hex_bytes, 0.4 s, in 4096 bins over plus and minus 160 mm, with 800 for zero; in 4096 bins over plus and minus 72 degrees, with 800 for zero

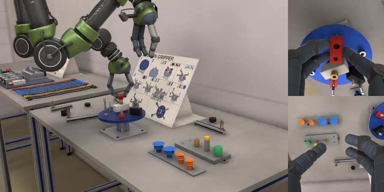R 0 144 1120, 0 100 0, -57 0 82, 30, tips 0 -24 146, 12 23 147, -12 23 147. L -114 348 1413, -2 100 -1, 100 2 4, 15, tips 0 17 145, 12 -16 146, -12 -15 147. Base. Camera 490, -1 25 97, 100 5 0

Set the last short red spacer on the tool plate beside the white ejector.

800800800800800800C36800800800800800800800800800809800884800800800FE3800800800800800800800800800800800800
